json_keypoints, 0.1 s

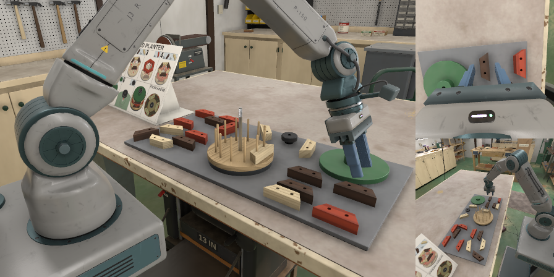R 557 -290 89, 4 -38 -93, -99 -13 1, 46. Base. Camera -54 -531 426, 58 70 -41, 76 -65 -4
{"arm": {"points": [552.0, -244.4, 200.2, 589.8, -285.3, 88.9, 524.5, -293.9, 89.3]}, "base": [0.0, 0.0, 0.000]}

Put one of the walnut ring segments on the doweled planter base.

{"arm": {"points": [551.5, -242.2, 194.1, 589.4, -283.1, 82.8, 524.2, -291.7, 83.2]}}
